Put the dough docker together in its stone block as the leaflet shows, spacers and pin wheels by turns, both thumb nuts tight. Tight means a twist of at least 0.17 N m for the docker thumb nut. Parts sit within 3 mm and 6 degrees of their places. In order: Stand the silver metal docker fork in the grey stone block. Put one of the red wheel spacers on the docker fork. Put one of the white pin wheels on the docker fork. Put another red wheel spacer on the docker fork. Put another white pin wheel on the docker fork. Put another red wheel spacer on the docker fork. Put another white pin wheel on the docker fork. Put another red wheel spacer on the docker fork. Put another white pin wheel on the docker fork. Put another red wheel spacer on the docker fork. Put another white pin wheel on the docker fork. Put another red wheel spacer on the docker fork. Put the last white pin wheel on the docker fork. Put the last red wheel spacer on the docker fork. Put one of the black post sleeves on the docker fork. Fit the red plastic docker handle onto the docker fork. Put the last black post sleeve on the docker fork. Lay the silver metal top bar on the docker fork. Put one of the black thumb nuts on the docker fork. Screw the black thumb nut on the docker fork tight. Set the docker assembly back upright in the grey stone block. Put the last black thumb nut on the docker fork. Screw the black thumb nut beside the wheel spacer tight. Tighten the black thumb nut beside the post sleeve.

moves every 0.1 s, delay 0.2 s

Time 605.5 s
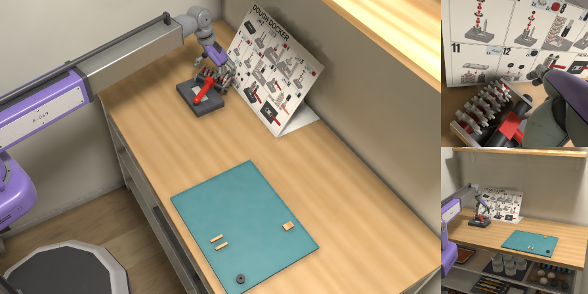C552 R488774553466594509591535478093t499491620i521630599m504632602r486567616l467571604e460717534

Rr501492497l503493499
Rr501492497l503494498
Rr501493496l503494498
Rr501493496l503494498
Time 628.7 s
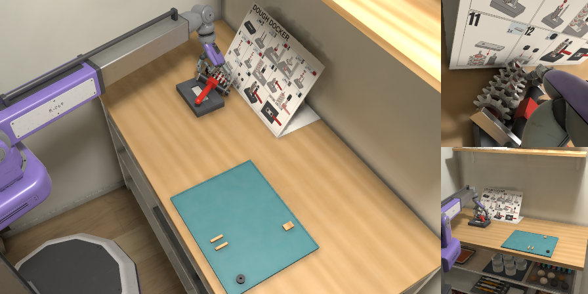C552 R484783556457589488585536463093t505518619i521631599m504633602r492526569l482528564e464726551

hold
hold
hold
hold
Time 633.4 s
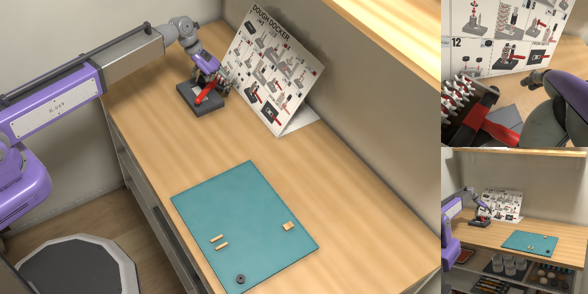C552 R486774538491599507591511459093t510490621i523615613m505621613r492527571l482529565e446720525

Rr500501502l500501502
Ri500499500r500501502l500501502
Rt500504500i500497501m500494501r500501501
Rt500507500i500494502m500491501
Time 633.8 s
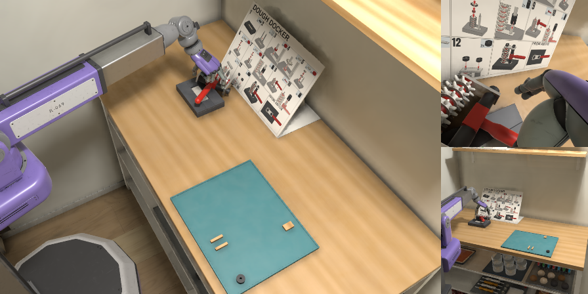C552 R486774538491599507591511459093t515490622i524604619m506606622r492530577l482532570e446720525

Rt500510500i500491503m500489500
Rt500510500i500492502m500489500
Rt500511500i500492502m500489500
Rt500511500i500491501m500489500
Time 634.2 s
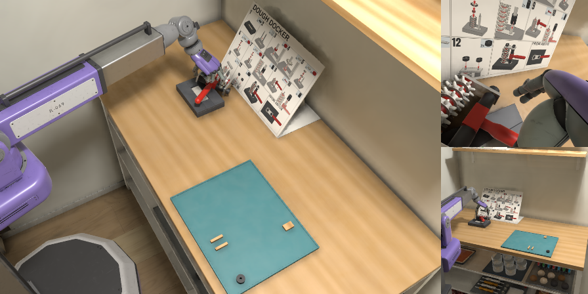C552 R486774538491599507591511459086t515497622i523598621m506597623r492531578l482532571e446720525

Rt500510500i500490501m500489500
Rt500508500i500489500m500489500
Rt500506500i500490500m500489500
Rt500505500i500489500m500495500
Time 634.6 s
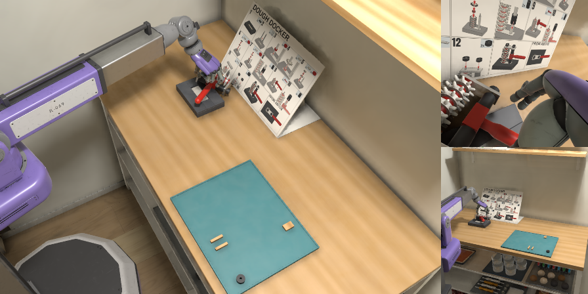C552 R486774538491599507591511459060t515510622i523586623m506584623r492531578l482532571e446720525

Rt500506500i500495500m500495500
Rt500507500i500495500
Rt500497500i500499500m500498500
Rt500501499i500495500m500496499r500499498l500500498
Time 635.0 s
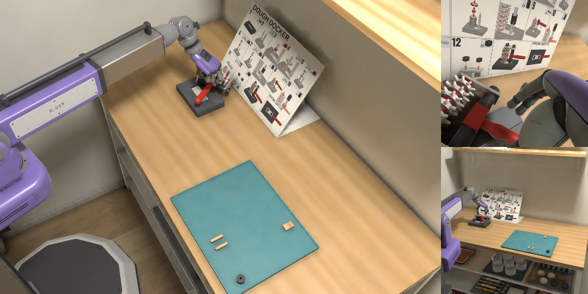C552 R486774538491599507591511459042t515517622i523574623m506574623r492531578l482532571e446720525

Rt500499500i500499500m501500500r499500500l500500499
Rt500504500l500500501
Ri500499500m501500500r500500501l500500501
Rt500507499i500497500m500497499r500500498l501500499
Rt500503500i500501500m499500500r501500500l500500501
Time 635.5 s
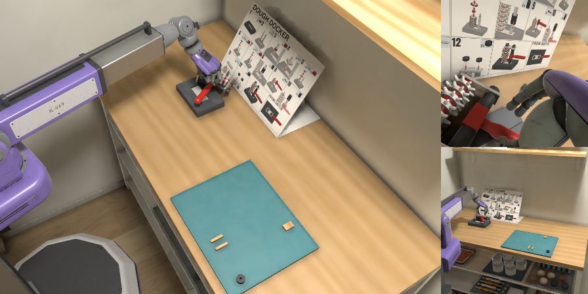C552 R486774538491599507591511459036t515520622i523571623m507571623r491531578l482532570e446720525

Ri500502500l500500501
R500501499500500499500r500500501l500500501
R499503499499500499500m500501500
R498505499499500499500
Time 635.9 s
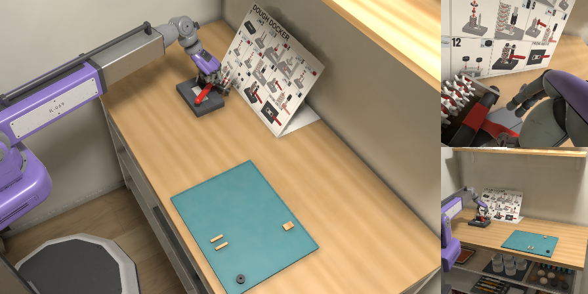C552 R486774538491599507591511459032t515524622i523571623m506571623r492531578l482532571e446720525

R498506499499499499500
R499507499498499498500
R499507499
R498506499499499498500
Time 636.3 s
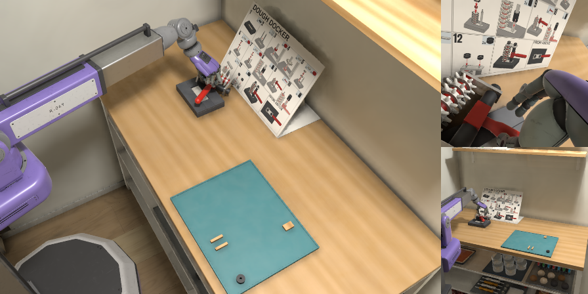C552 R486776538493600506591509460033t515524622i523572623m506571623r491531578l482532571e445722525

R498505499499499498500
R498505499
R499506500499500499500
R499506500
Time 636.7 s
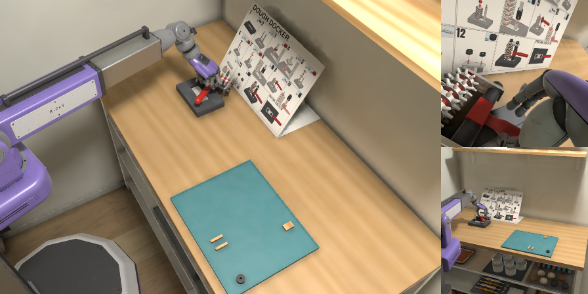C552 R485779538495600504592506461033t515524622i523572623m506571623r491531578l482532571e443725526

R499505500499499500500
R499504499
R499504500
R500504500
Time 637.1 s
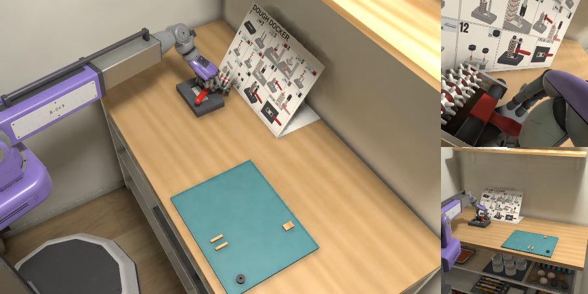C552 R485782539496600502592505461033t515524622i523572623m506571623r491531578l482532571e443728526

R500505500
R500505499
R500505499
R500505499
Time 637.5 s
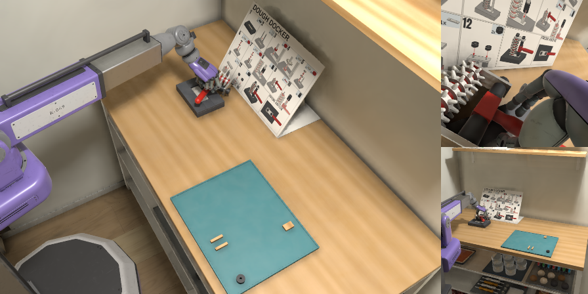C552 R485784539496600502592505462033t515524622i523572623m506571623r491531578l482532571e443730527

R500505500
R500503500
hold
hold
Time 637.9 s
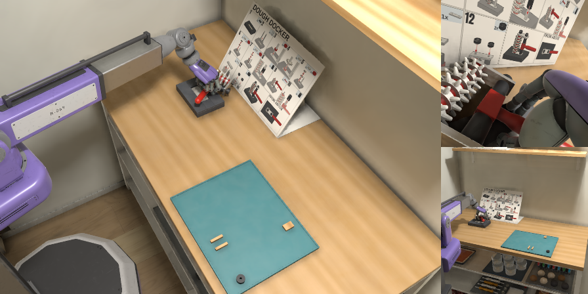C552 R485786539496600502592505462033t515524622i523572623m506571623r491531578l482532571e443732527

hold
Rt500504500i500496500m500497500
Rt500505500i500495500m500496500
Rt500505500i500495500m500496500
Rt500505500i500495500m500496500
Rt500504500i500495500m500496500
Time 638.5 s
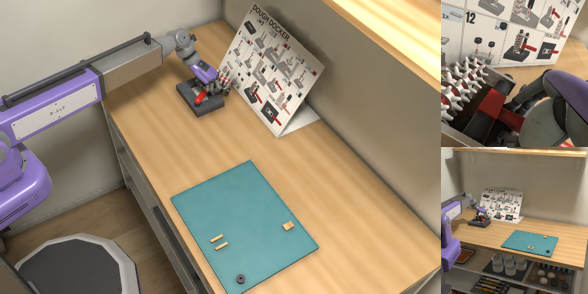C552 R485787539496600502592505462027t515527622i523569623m506569623r491531578l482532571e443732527

Rt499504500i500494499m500496500
Rt499504500i500494499m500496500
Rt500505500m500496500
Rt500500499i500503500m500496500
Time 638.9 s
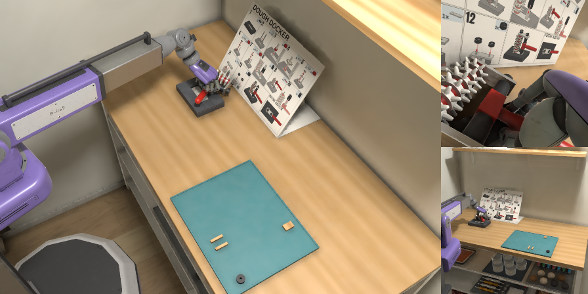C552 R485787539496600502592505462016t515532622i523562623m506564623r491531578l482532571e443732527

Rt500499499m500495500
Rt500504499i500498500m500499500
Rt501510497i500494499m500499498r500499497l500500498
Rt501514496i499492499m500497498r500499496l501499496
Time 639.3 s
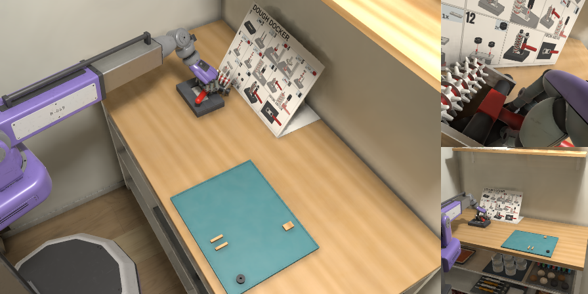C552 R485787539496600502592505462014t515532622i524562622m506560623r491531578l482532571e443732527

Rm500495497r500499496l502499496
Rt501510497r500499496l502499496
Rt501508498i499495499r500499496l501499496
Rt500506498i499496499m500497499r500499496l501499496
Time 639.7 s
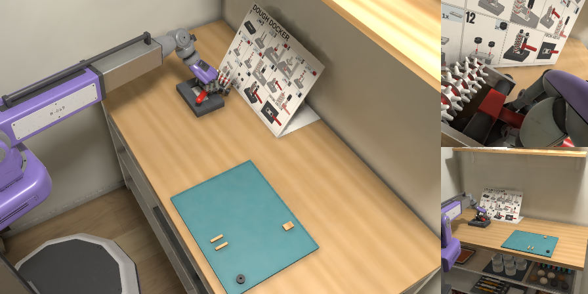C552 R485787539496600502592505462009t515536621i524560622m506560622r492530575l483531567e443732527

Rr500499496l501499496
Ri500497499m500498499r500499496l501500497
Rr500499496
hold
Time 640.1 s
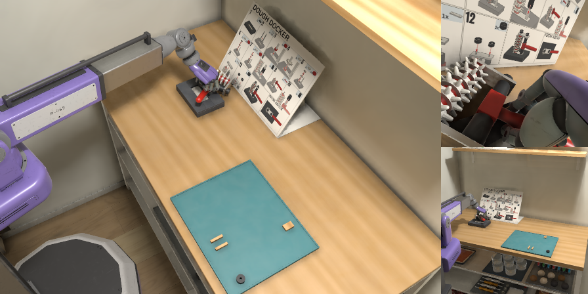C552 R485787539496600502592505461009t515535622i523560622m506560622r492529570l484530562e443732527

Rr500500497l500501499
hold
hold
Rr500500497
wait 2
Rt501511497i499494499m500495499r500501498
Rt501512495m500495498l500500499
Rt501513495i499493498m499494498r500500497
Rt501514495i498492498m499493498
Rt501516494i498491497m499493497
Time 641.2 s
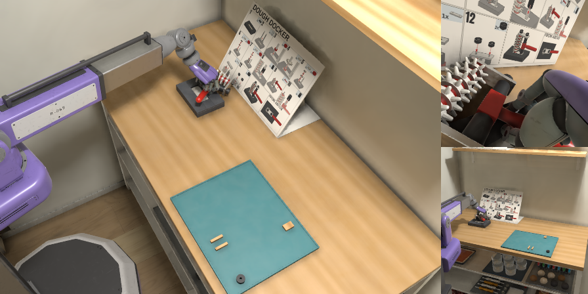C552 R485787539496600502592505461008t515536622i524559622m507560622r492529565l483531558e443732527

Rt501518493i498490497m500492496
Rt500512496i499493498m500495498l501500500
Ri499493498
Rt501514495i499492498m500494498
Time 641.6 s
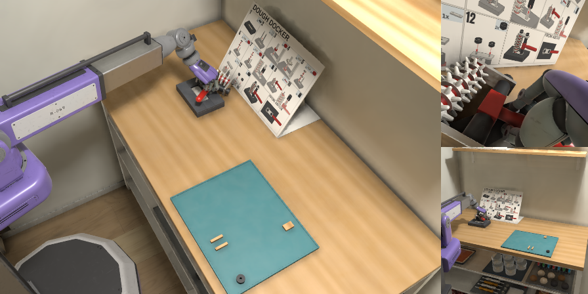C552 R485787539496600502592505461006t516537621i523559622m506558622r492529564l483531557e443732527

Rt501516494i499491498m500493497
Rt501517493i498490497m500492496
hold
Ri498491497m499493497
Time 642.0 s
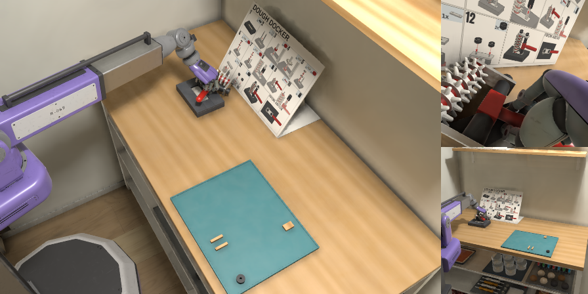C552 R485787539496600502592505461003t516539621i524558622m506557622r492529563l483531557e443732527

Rt499509497i499493498m499495499
R499498498501500499500t499506498i500494498m500497499
R499497498503500498500t499507498m500497499
R499496498505501498500t499508497
R500495498505501498500i499496499
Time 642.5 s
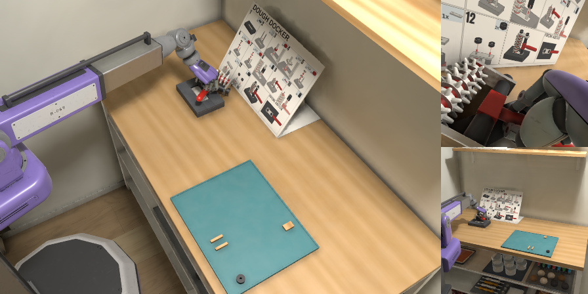C552 R485787539496600503592505461000t516541621i523556621m506555621r492529563l484531557e443732527

R500495498504500498500t499509497i499496499m500497499
R499495499505500498500t500505498i499499499m500500501
R499495499505500498500t500504499r499501501l500500502
R499495498505500498500t501502500r499501503l500500504
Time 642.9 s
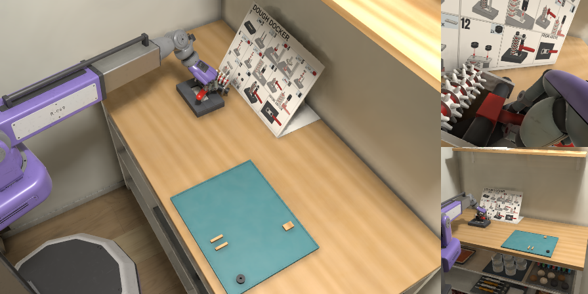C552 R485785539499600508592505461000t515540621i524554621m506554621r492528563l483531557e441732524

Rt500501500i500499500m500501500r500501504l500500505
R499497498502500499500t500501500r500500504l500500505
R500498499r500500504l500500505
Rt500501500i500499500r500501504l500500504
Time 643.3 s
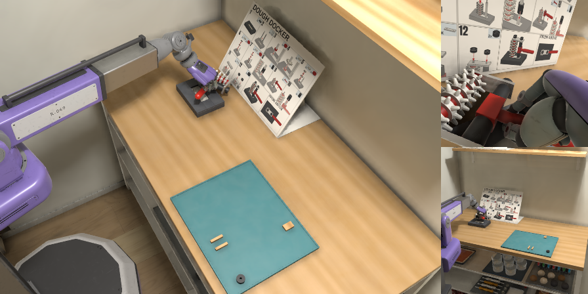C552 R485784539501599514592505461000t515540622i523555621m506555622r492529566l483531560e440731521

Rt500501499r500501504l500501504
Ri501500500m500501500r500501503l500501503
Rt500501499m500501501r499500503l500501503
hold
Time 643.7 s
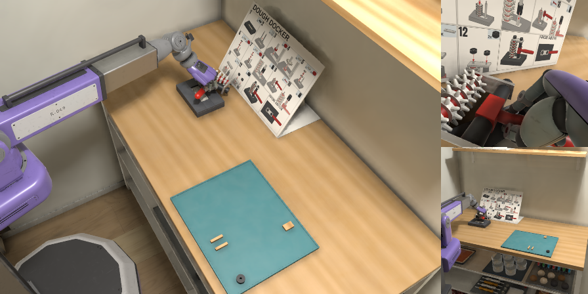C552 R485784539501599515592505461001t515539622i523555621m506556622r492530571l483531565e440731521

Ri499500500r500500502
Rl500500501
Rl500500501
R499497498501500499500r500501501
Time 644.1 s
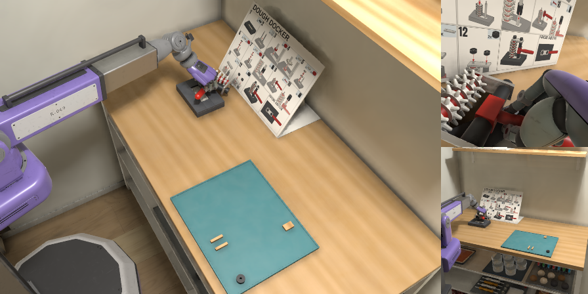C552 R485784539501599515592505461003t515538622i524556622m506557623r491530574l483532568e440731521

R499496498503500499500l500500501
R500495498504500499500
R500495498503500499500
R500495499503500498500t501503499
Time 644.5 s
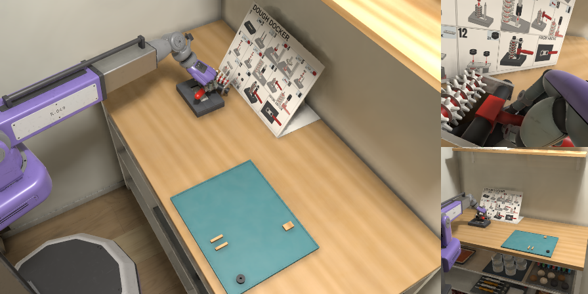C552 R485784539502599517592505461003t515538622i523557622m506557623r492531575l483532568e439731520

R500495499504500498500i500498499
R500494499504500499500t500504499m500499499r500499499l500500499
R500494498503500499500t500506499m500498499r500499498
R499495499503500498500t501510497i499495499m500496498r500499497l500500498
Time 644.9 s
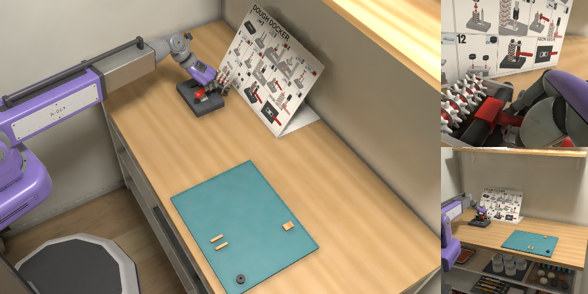C552 R485782540504598521592504461006t515537622i524557622m506558623r492531576l483532569e438730518

R499496499503500498500t502516494i498492498m500493497r500499496l501499497
Rt502521491i498489497m500491496r500499496l501499496
R500497498t502517492i498491497m500493496r500499496l501499496
R500497498501500500500t501513494i499494498m499496498r500499496l501499496
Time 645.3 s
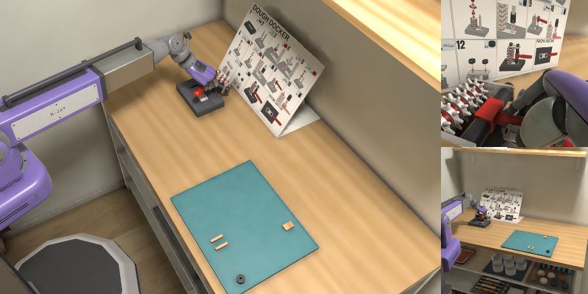C552 R485781540506597525592504461004t515538623i524557622m506557623r492530573l483531566e437730517

Rt501511496i499496499m499498499r500499496l501500496
R499498499t500508497i500498499m499500500r500500496l500500498
Rt500507498m500501501r500501498
Rr500501501l499500503
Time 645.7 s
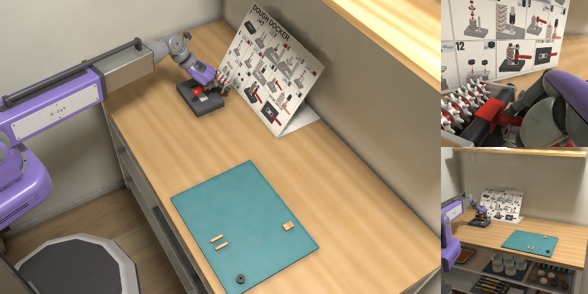C552 R485781539506597525592505461004t515537623i523556621m506555622r492529568l484530561e438729516

Rt500506498i500498500r499501503l499501504
Rr499501503l499501505
Rt501505498r500500503l500501504
Rr500500503l500500504
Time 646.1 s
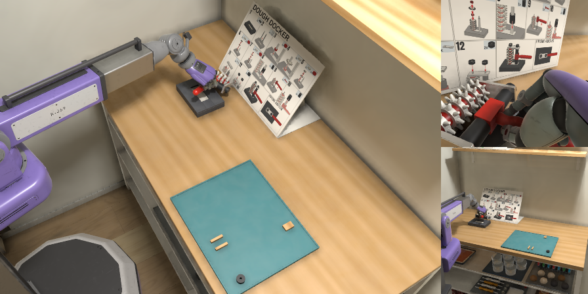C552 R485781540506597526592505461005t515536623i524557622m506557623r492529568l484531561e437730516

Ri500499500r500500503
Rl499500503
Rt500504499r500501502l499501503
R500497500497500501500
